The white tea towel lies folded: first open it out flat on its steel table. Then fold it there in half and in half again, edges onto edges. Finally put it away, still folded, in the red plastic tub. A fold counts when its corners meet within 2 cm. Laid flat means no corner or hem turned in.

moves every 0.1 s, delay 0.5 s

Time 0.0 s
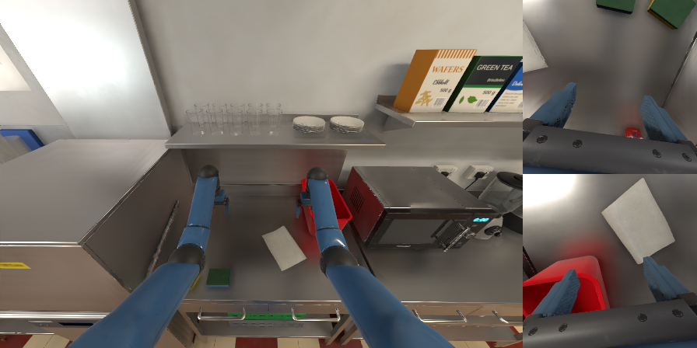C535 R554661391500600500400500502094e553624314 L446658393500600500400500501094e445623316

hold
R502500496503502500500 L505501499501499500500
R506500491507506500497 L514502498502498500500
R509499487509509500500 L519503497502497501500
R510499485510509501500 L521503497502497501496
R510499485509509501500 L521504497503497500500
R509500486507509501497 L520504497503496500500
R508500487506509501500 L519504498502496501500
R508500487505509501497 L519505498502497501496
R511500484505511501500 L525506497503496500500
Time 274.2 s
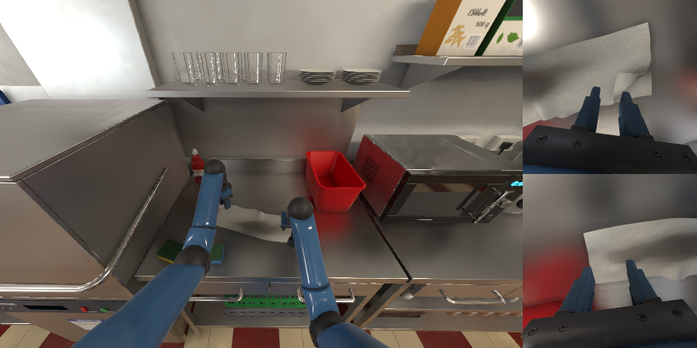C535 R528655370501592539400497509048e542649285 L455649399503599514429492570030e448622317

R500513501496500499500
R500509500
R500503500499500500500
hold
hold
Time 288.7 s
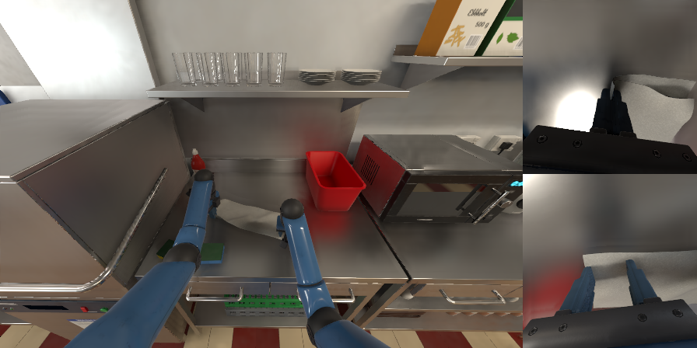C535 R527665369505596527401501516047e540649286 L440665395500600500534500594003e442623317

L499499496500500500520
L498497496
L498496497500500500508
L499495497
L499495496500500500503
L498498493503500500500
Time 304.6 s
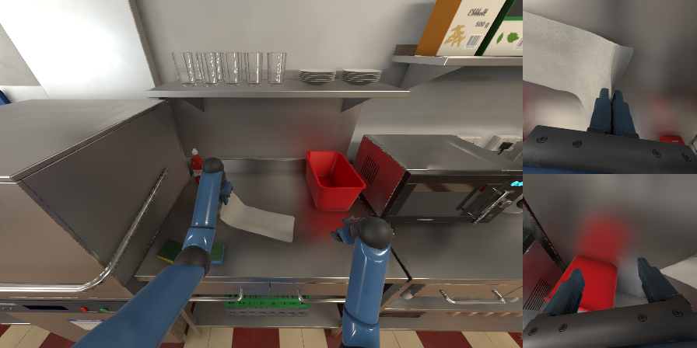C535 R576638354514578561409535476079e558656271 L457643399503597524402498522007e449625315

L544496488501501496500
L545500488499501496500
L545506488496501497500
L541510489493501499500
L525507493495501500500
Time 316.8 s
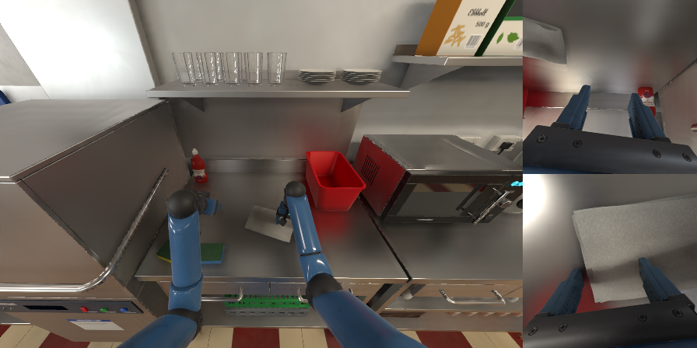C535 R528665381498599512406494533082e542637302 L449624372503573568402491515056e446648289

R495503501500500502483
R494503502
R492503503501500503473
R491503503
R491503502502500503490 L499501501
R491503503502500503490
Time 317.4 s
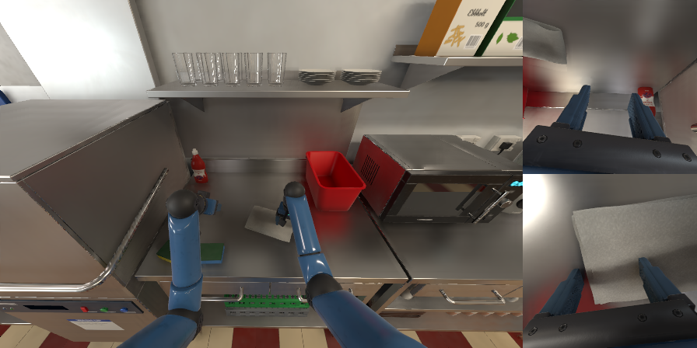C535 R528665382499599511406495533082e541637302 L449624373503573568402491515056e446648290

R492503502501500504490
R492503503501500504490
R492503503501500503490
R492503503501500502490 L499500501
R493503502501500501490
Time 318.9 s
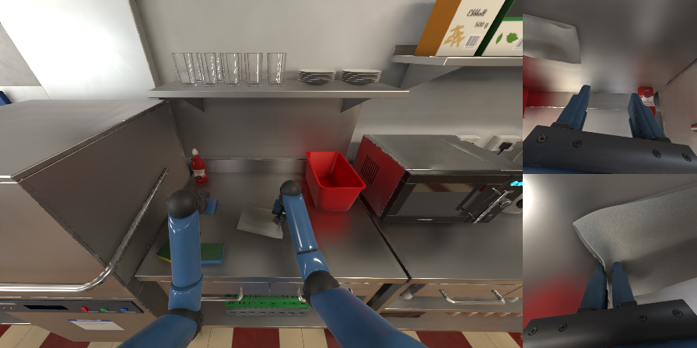C535 R520664385491599515406487532011e539636304 L449623373503573568402491515056e446648290

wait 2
R497498501502500498500
R495489501505500496500
R495483502506501496500
R496481502506501496500
R498487500504500498503
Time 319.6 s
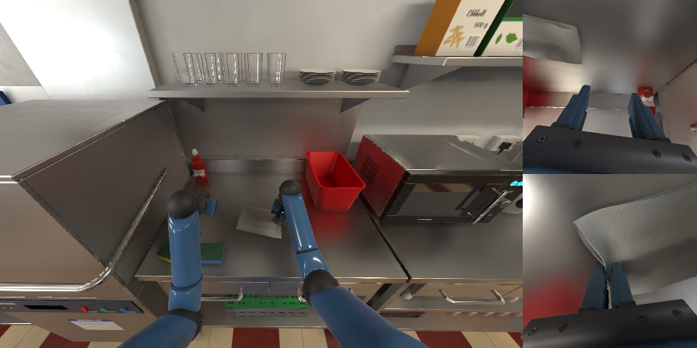C535 R519664385491599514406486532011e539635304 L449624373503573568402491515056e446648290

hold
hold
hold
R500500500
hold
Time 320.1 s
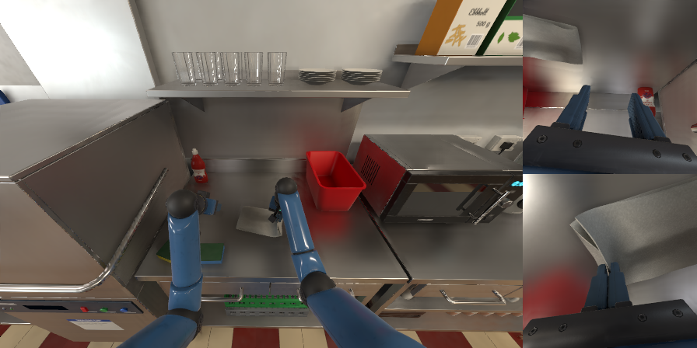C535 R518657385496597522406489532006e537636302 L449624372503573568402491515056e446648289

hold
hold
hold
hold
R500500501497499500516
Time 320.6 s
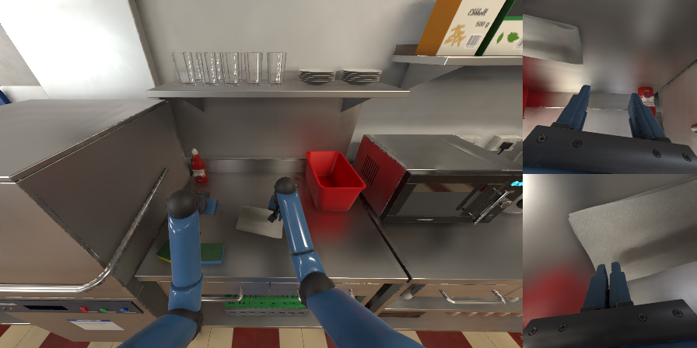C535 R517656385496597523406489532008e537636302 L449624372503573568402491515056e446648289

R500500501495497500532
R500500502494496500500
R500500501494496500540
R500500501496497500540
R500500501498497501540
R500500502499496501531
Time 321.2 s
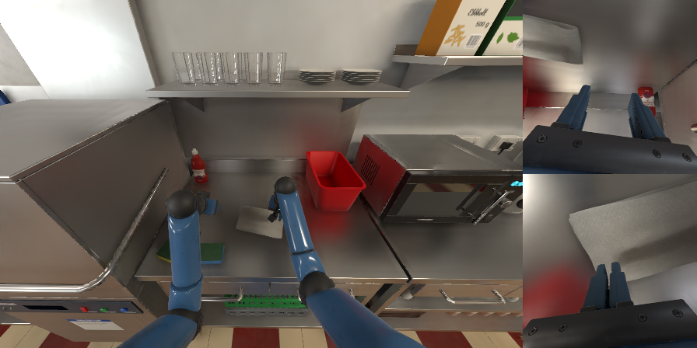C535 R517656385496598522406489531008e536635303 L449624372503573568402491515056e446648289

R501501502498497500525
R501506501493498499500
R500511501489498498500
R500514501
R500516500498500500500
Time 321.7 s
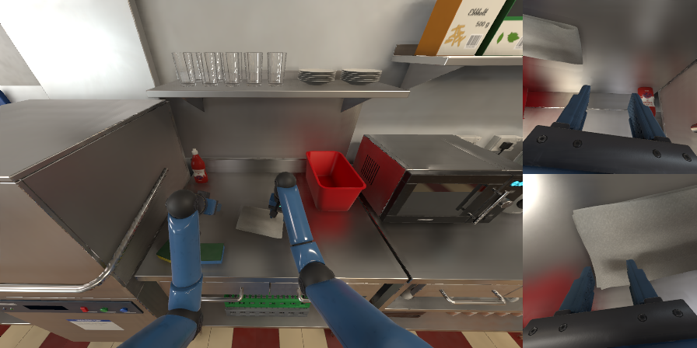C535 R517657386494599513404491526056e537631307 L449624372503573568402491515056e446648289

R500516498
R500513499
hold
R500504500
hold
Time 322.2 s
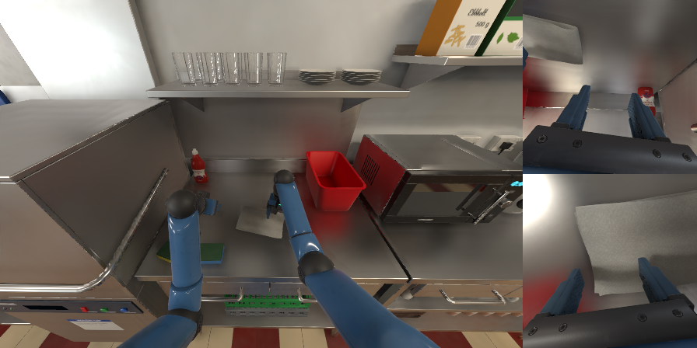C535 R518661387496600501403495522081e536626311 L449624372503573568402491515056e446648289

hold
R499504500500500500492
R497504501500500500485
R495504501500500501500
R494504501500500501478 L500500501
R493504501
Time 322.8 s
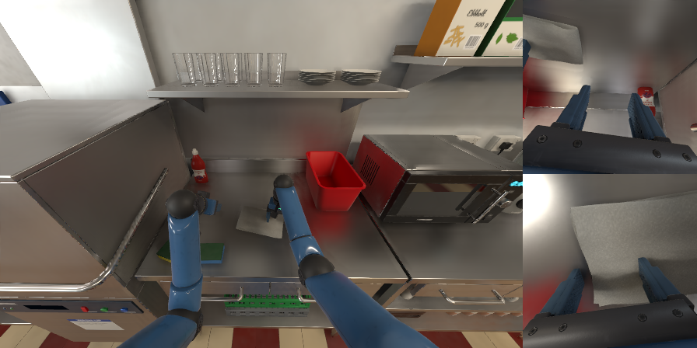C535 R518666387496600501403496522081e537627311 L449624373503573568402491515056e446648290

R494504501500500501484
R496504501500500501500
R496504501500500501490
R495504501500500502490 L501500501
R496504501
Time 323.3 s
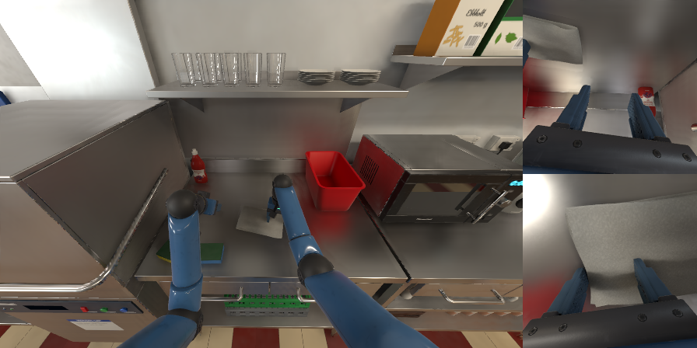C535 R516666387495600501403495522061e536626311 L449623373503573568402490515056e445648290

hold
R497504500
hold
hold
hold
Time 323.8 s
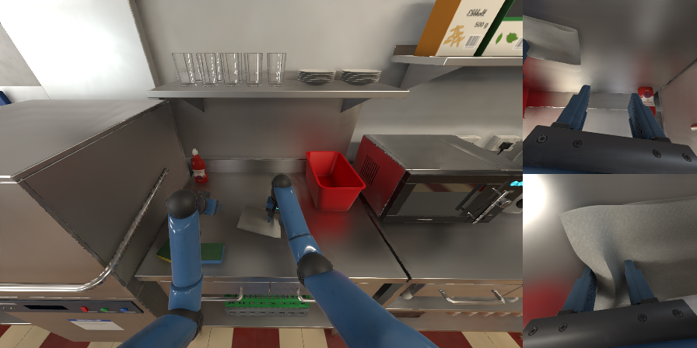C535 R514666388493600502403492522044e535626311 L449623373503573568402490515056e446648290

hold
R496504501500500501492
R494504501500500502490
R493504501500500503490
R493504501501499503500
R492504501501499504500
R492503501500500504490
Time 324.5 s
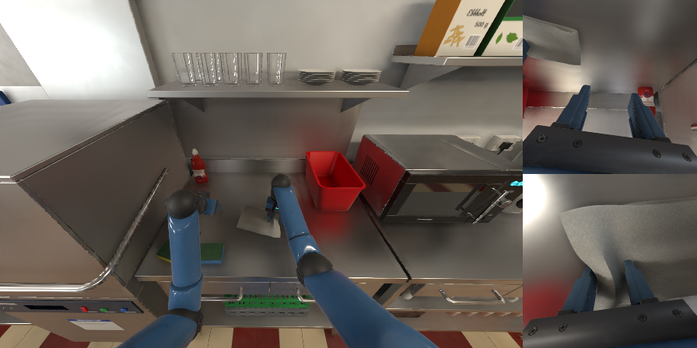C535 R514666388493600502403493522044e535626311 L449623373503573568402490515056e446648290

R492503501500500503490
R493503501501500501490
R492503501
R494502501500500501490
R495502501500500501490
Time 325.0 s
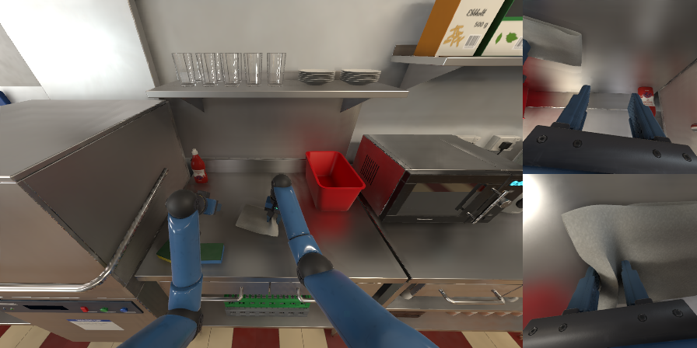C535 R512666388489599502403489522035e535626311 L449623373503573568402490515056e445648290

R497502500500500500491
R498502499499500500492 L500500500
hold
R499502500
hold
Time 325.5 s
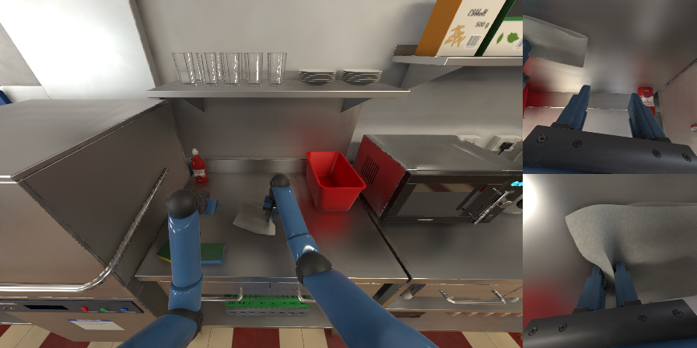C535 R509666389487599503403487522017e535626311 L450624373503573568402491515056e446648290

hold
hold
R500502499500500500490
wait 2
R498493500502500498497 L501500500
R497483500505500497500
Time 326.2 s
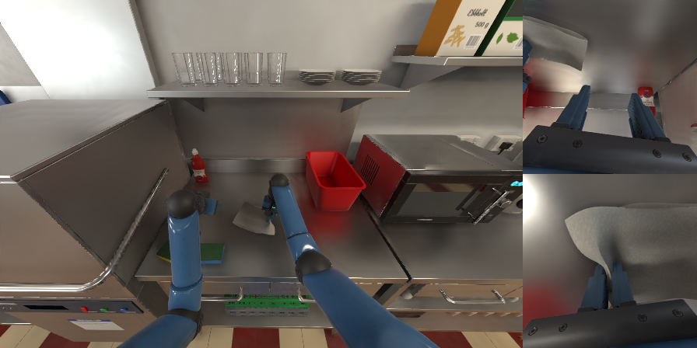C535 R508665389487599503403487522012e534625312 L449624372503573568402491515056e446648290

R496478501506500496500
R496478500505501496500
R495477500506501497500
R496478501506500497500
R498486501
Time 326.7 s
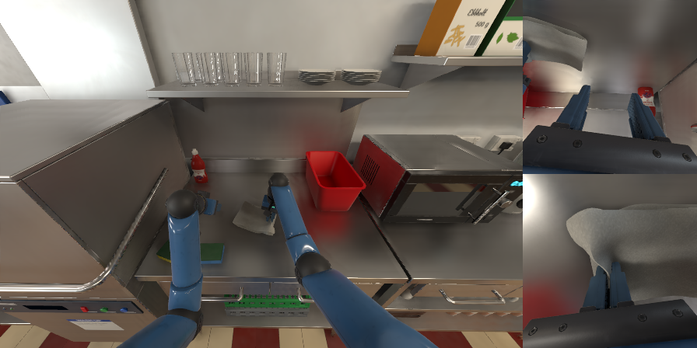C535 R508663389488599506403487522009e534625311 L450624372503573568402491515056e446648289

hold
hold
hold
R500500499
hold
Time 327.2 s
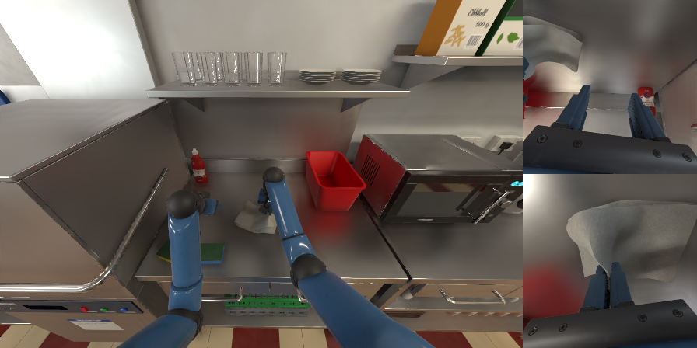C535 R506651389495598517403491521009e531626310 L450624372503573568402491515056e446648289

R501503499498500499500
R503511499494500498500
R505517499490500497500
R505519499489500496500
R507515498492500497526
R511507497499500500500
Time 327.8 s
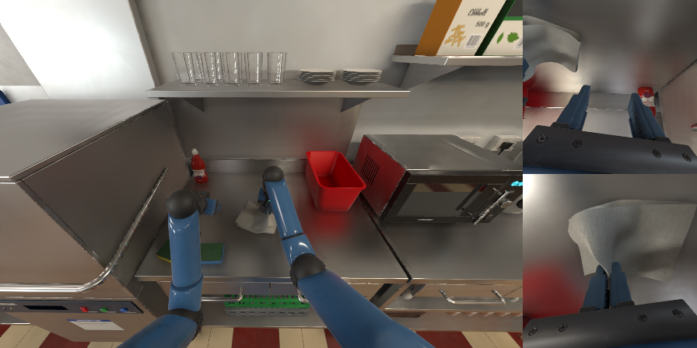C535 R506651389495599516403491521009e530626310 L450624372503573568402491515056e446648289

R514502497504500501540
R515501496506500501540
R512499497505500501539
R508499498504500501500
R505499499503500501521
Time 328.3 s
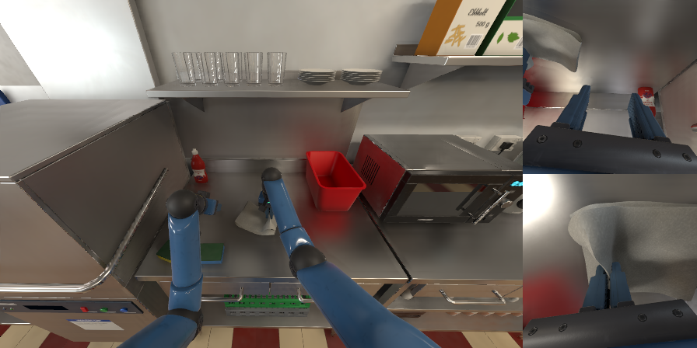C535 R508659389500600501402500522009e530620314 L450624372503573568402491515056e446648289

R505500499
R503496500503500501500
R497489500506500501500
R493484500507500502500
R492482501507500502500
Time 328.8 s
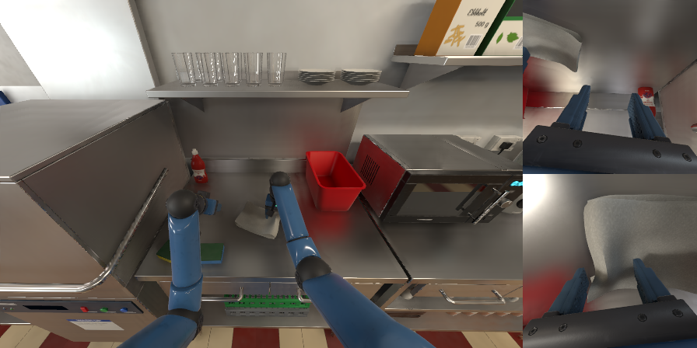C535 R515659387498600510402496522070e534628309 L449624372503573568402491515056e446648289

R494485501506500502500
R497492501
hold
R500500500
hold
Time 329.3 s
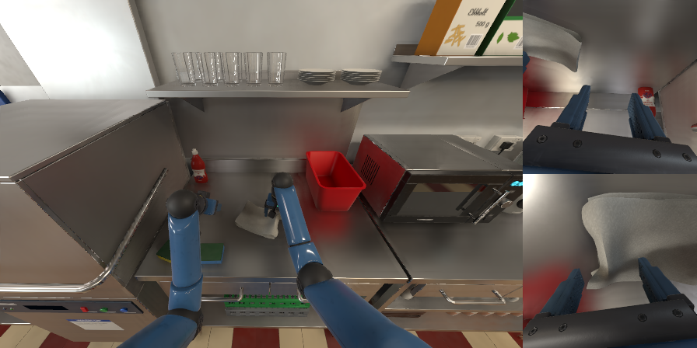C535 R515655387495598518403491521081e535631306 L450624372503573568402491515056e446648289

hold
hold
R500500499
hold
hold
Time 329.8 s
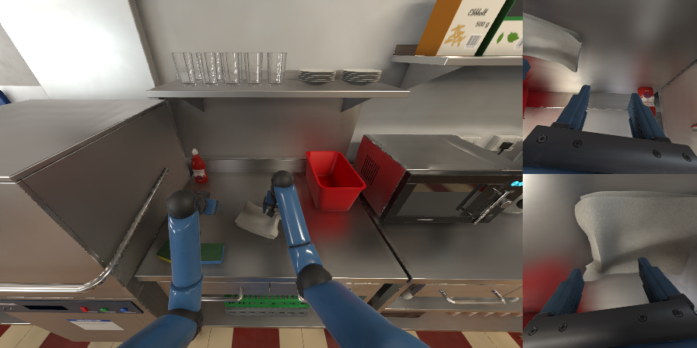C535 R513651388493597523403489520081e535632306 L450624372503573568402491515056e446648289

hold
L500498500
Re500498498 L500495500e500495500
Re501495497 L500492500e500492499
Re501493496 L500489500e500489499
R500501499e501492495 L500487499e500487499
Re501490494 L500484499e500484499
Re501488494 L500482499e500482499
Re501487494 L500481500e500481500
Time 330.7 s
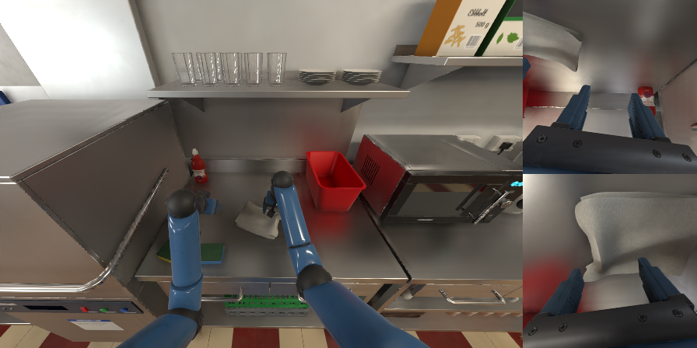C535 R513652387494597523403489520081e535632305 L450623372503573568402491515056e446648290

Re501486494 L500480500e500480500
Re501486494 L500480500e500480500
Re501486494 L500480500e500480500
Re501485495 L500481500e500481499
R500499500e501486496 L500482499e500482499
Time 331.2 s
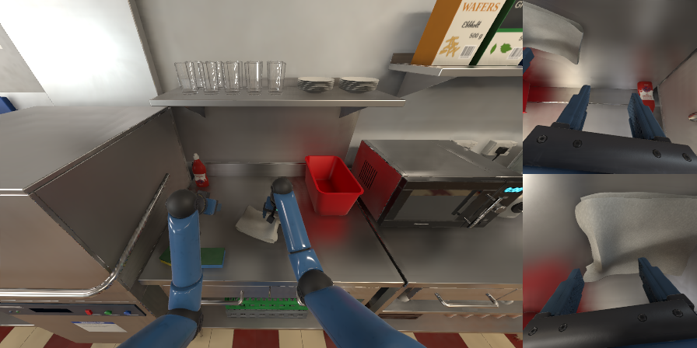C535 R513660387494597523403489520081e535635303 L450624372503573568402491515056e446648289

Re501488496 L500485499e500485499
Re501490497 L500487500e500487500
R500499500e500492498 L500489500e500490500
Re500495498 L500493500e500493500
L500496500
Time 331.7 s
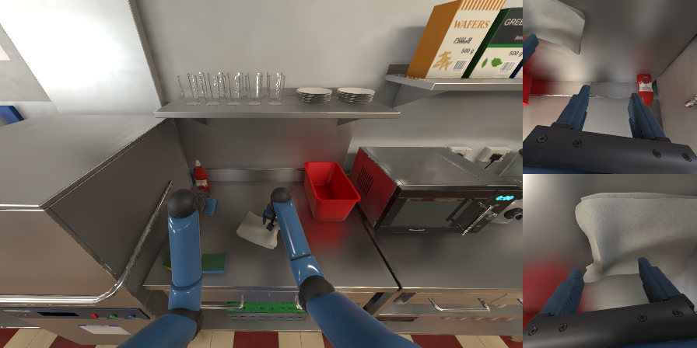C535 R513672387494597523403489520081e536638300 L449624373503573568402491515056e446648290

hold
hold
R498499501500501499497
R485504504499505498500
R470508508497509496500
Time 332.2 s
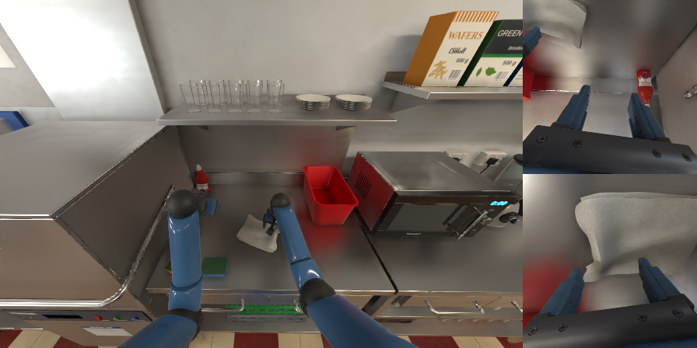C535 R513678387494597523403489520081e537639299 L449624372503573568402491515056e446648289

R463510510496511495500
R464510511497511495500
R473511508498508496500
R483511504499505498500
R492511501499503499497
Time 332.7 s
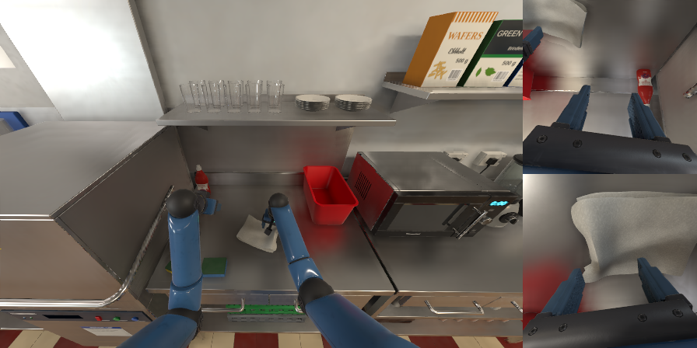C535 R510679388495597522403490524078e534637300 L449623372503573568402490515056e445648290

R499511500
R501512500
R500512500
R500507500
hold
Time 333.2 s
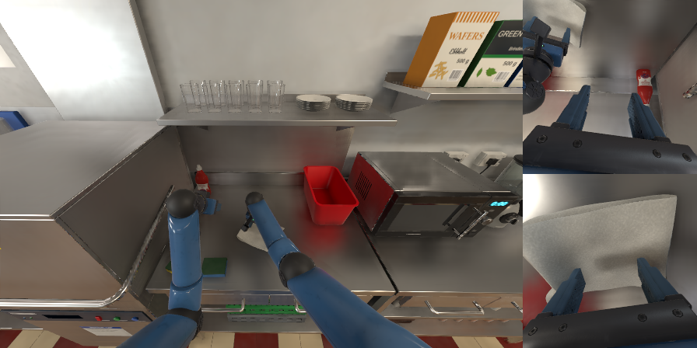C535 R495686393507598516408500540078e522621310 L450624372503573568402491515056e446648289

hold
hold
hold
hold
R500501500
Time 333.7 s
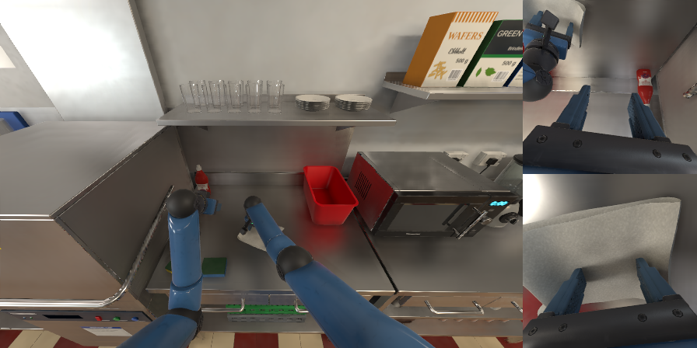C535 R494691393507598516409500541075e521618312 L449623372503573568402491515056e446648290

hold
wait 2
R506502493495505503500
R511502486490511505500 L500500500
R514502482490514506500
R514502480492515505500
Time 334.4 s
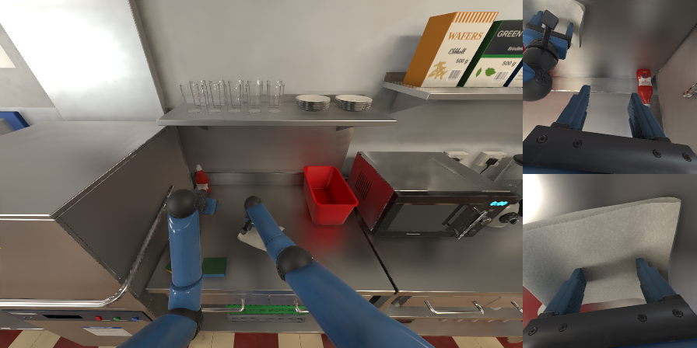C535 R494691393507598516409500541075e521618312 L449623373503573568402491515056e446648290

R516502478495516503500
R517502476498518501500
R517501475500519500500
R517502475500519500500
R518502475499519500500
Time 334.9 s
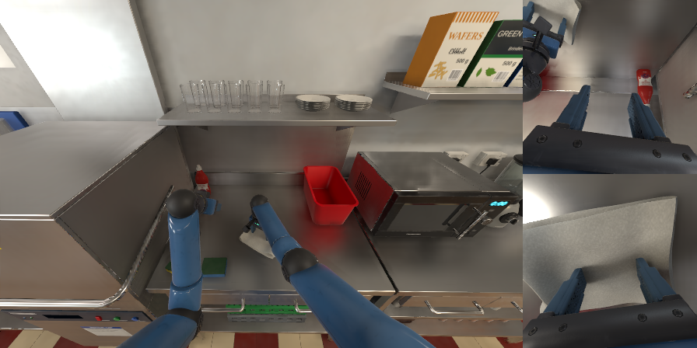C535 R498692387502600503417499555075e525621311 L449623372503573568402491515056e446648289

R518502475499518500500
R517502475500518500500
R517502475500519500500
R518502475499519500500
R518502475499519500500
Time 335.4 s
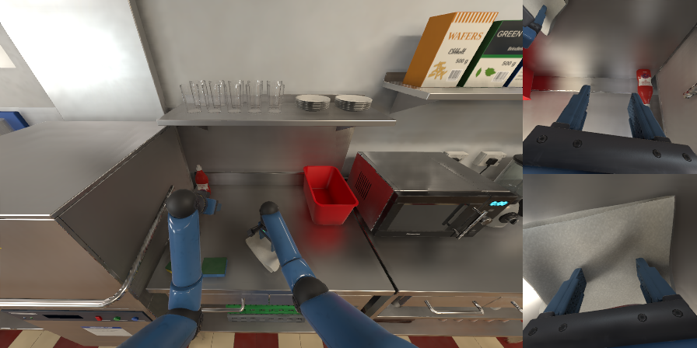C535 R507692374500600501440499580075e532637300 L449623372503573568402491515056e446648290

R517502476500519500500
R518502476500518501500
R518502475500516501500
R517501475499513503500
R517501476499508506500
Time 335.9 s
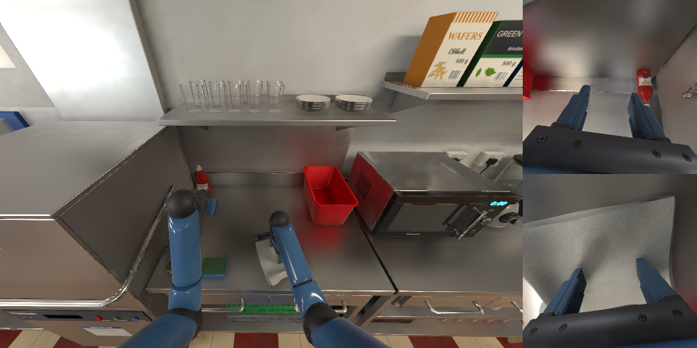C535 R517692361500600500472500596075e538648287 L449623372503573568402491515056e446648290

R516501478500503508500
R510501486500501506500
hold
hold
hold
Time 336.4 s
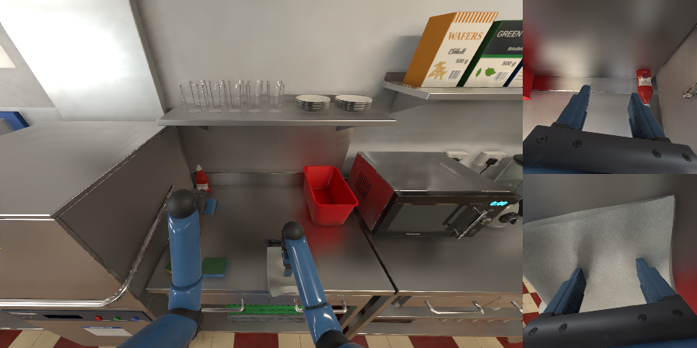C535 R526692348497600500500500600075e544655274 L449623372503573568402491515056e446648290

hold
hold
hold
hold
hold
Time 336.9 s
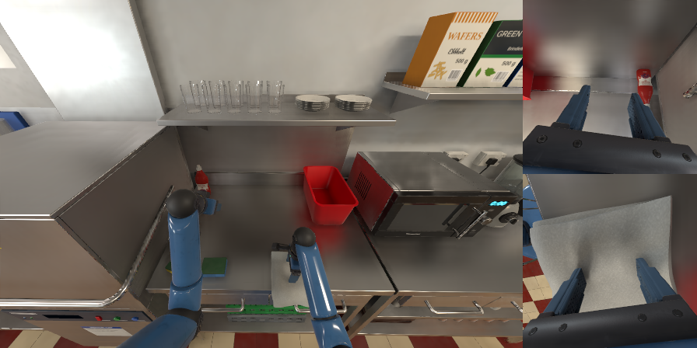C535 R529692343490599500502500600075e547657268 L449623372503573568402491515056e446648290

hold
hold
hold
hold
hold
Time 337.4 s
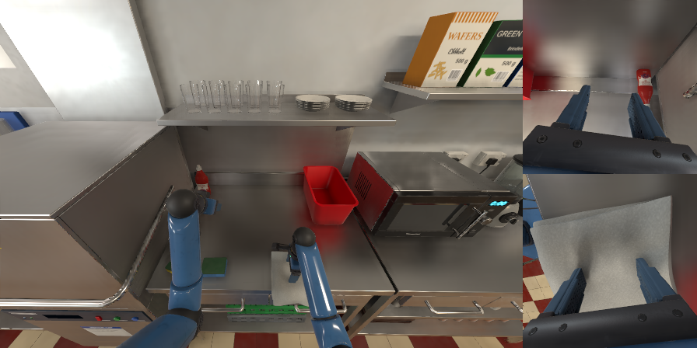C535 R529692343490599500502500600075e547657268 L449623372503573568402491515056e446648290

hold
R500501496500500502500
R500501491500500504500
R500501489500500505500
R500501490500500504500
R500502499500500500500
R500503508500500495500
R500503513500500493500
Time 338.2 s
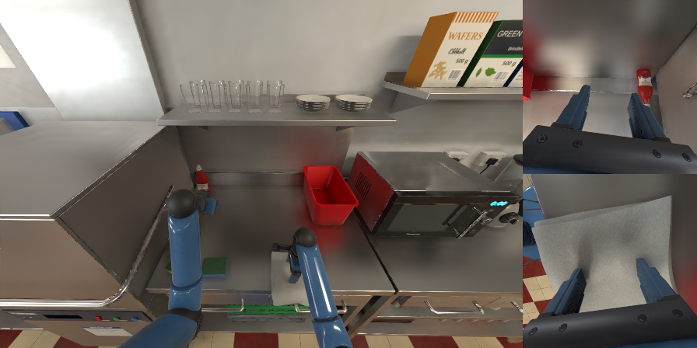C535 R529691342488599500502500600075e548657267 L449623372503573568402491515056e446648290

R500503514500500492500
R500503514500500492500
R500500512501499493500
R500489506506500497500
R500477499511500501500
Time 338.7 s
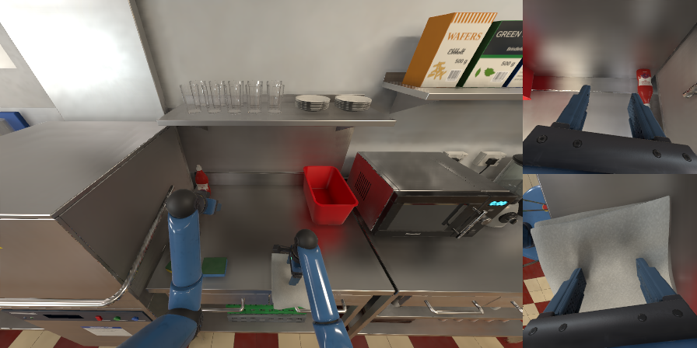C535 R529692342489599500502500600075e548658266 L449623373503573568402491515056e446648290

R500475489513500502500
R500479481512500500500
R500484475508500499500
R499488471506500498500
R499491470510500498500
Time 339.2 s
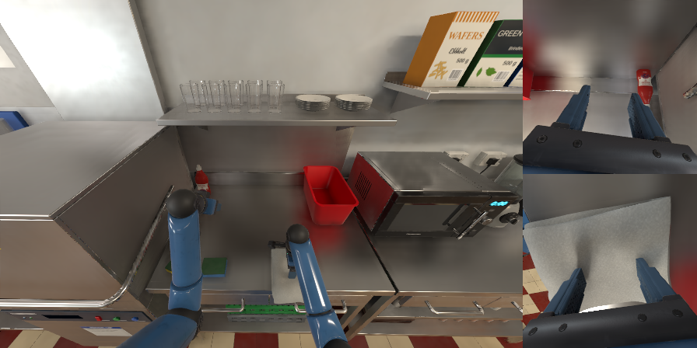C535 R529688346499600506502494600075e545656270 L449624372503573568402491515056e446648289

R499493471514500499500
R500495472516500500500
R500499473517500500500
R500504476518501500500
R500508479518501500500
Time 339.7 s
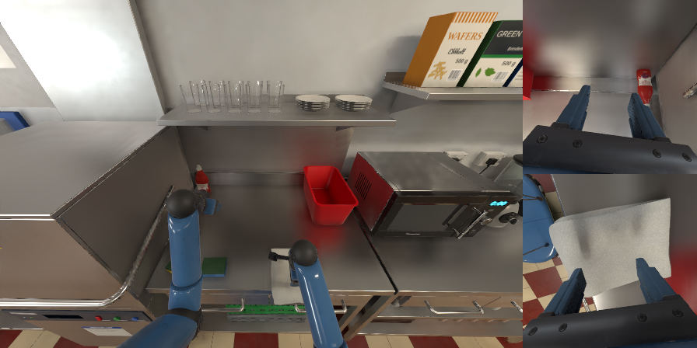C535 R529679334500597525502475597075e548660255 L449623372503573568402491515056e446648290

R500511481517500499500
R500512482517499499497
R500514483517499500500
R500516485516500500500
R499521491514499500500
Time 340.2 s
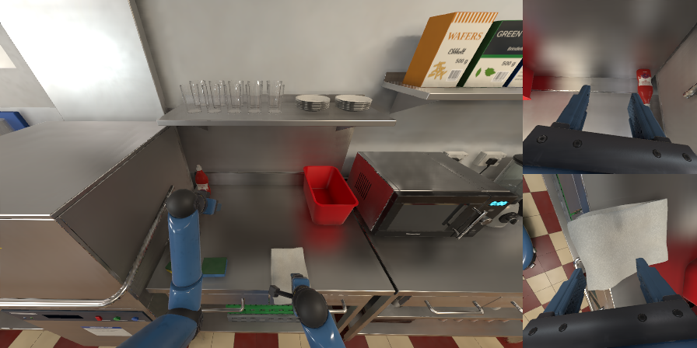C535 R529678320501584554502446584075e559659225 L449623373503573568402491515056e446648290

R499524496510499501500
R500516499505500501500
hold
hold
hold
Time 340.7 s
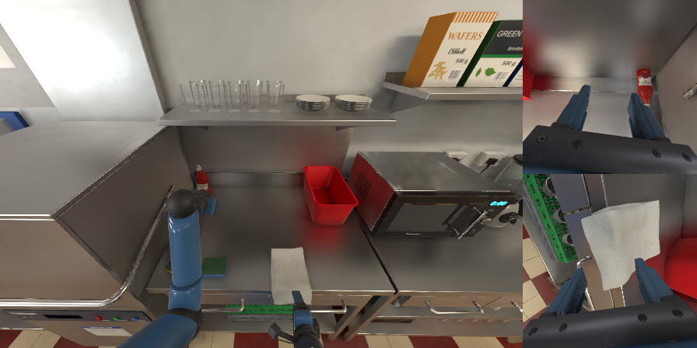C535 R529686311502563578501422563072e582650209 L449623373503573568402491515056e446648290

hold
hold
R501509508500500500517
R502517516
R502513519
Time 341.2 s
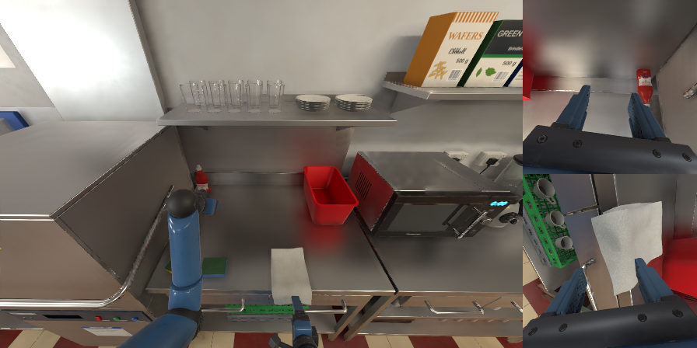C535 R529692310501557582501418557072e587648209 L449623372503573568402491515056e446648290

R501505520
R501501521
R500499521
R500499520
R501500519
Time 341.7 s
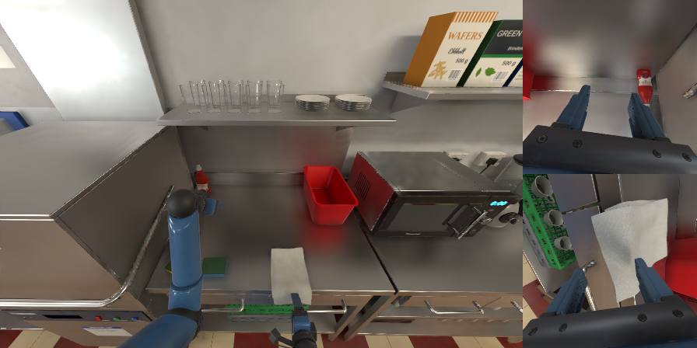C535 R529696315501557582501418557072e582649208 L449623372503573568402491515056e446648290

R501500512
R500499504
hold
hold
hold
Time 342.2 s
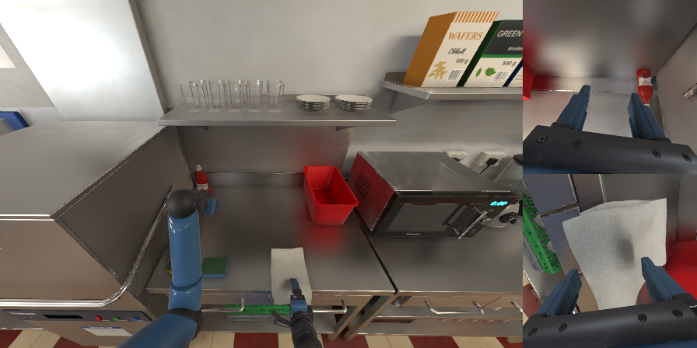C535 R530697326501557582501418557089e571654210 L449623372503573568402491515056e446648290

hold
R499500499
hold
hold
hold
R500497498500500500485
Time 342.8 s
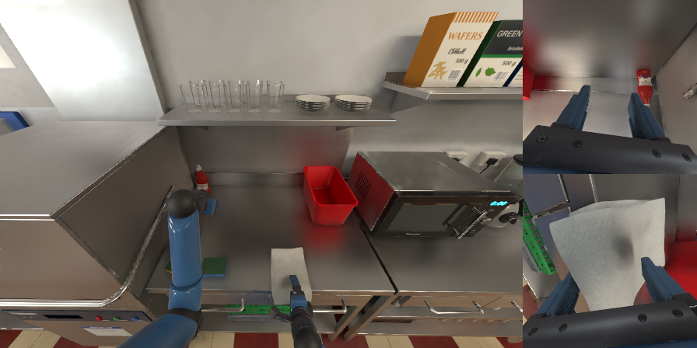C535 R530697329501557582501418557089e568655211 L449623372503573568402491515056e446648290

R500494497500500500471
R500493495
R500493494500500500460
R500493493500500500465
R500493493500500500466
